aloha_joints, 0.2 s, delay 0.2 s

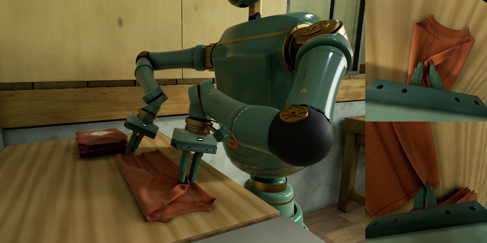R joints 101 47 -123 129 -164 79 -12, 453 -198 830, 47 0 -88, 88 -1 47, 5. L joints 65 36 -81 133 91 -125 43, 371 115 840, 24 1 -97, 97 0 24, 18. Torso joints 280. Base. Camera 623 689 1111, -38 -90 -19, -92 39 -1
[1.137, 0.625, -1.412, 2.314, 1.588, -2.174, 0.754, 0.16, 1.760, 0.812, -2.149, 2.246, -2.863, 1.371, -0.214, 0.05, 0.280, 0.000, 0.000, 0.000]

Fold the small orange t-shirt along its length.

[1.158, 0.627, -1.413, 2.314, 1.666, -2.171, 0.764, 0.35, 1.794, 0.809, -2.144, 2.245, -2.736, 1.358, -0.261, 0.31, 0.280, 0.000, 0.000, 0.000]
